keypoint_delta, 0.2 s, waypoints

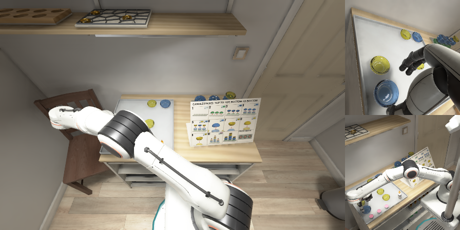R -381 715 478, 2 100 0, 67 -1 74, 97, tips 21 7 177, 34 126 178, 9 126 178, -14 57 94, -30 55 85. Base. Head 0 50. Camera 828, 0 77 64, 100 0 0

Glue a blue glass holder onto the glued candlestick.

R500518500495500505498500501t500501500i500500500m500500500r500499499l500500500 B500500500
